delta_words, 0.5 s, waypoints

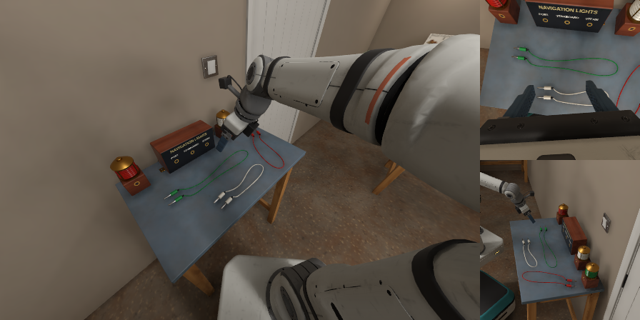R -34 309 403, -40 88 25, 53 0 85, 83. Base. Camera 565, 0 70 71, 100 0 0

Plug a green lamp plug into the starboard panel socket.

R left 104 down 78 near 12 ccw 35 tipright 2 close 54 B500500500
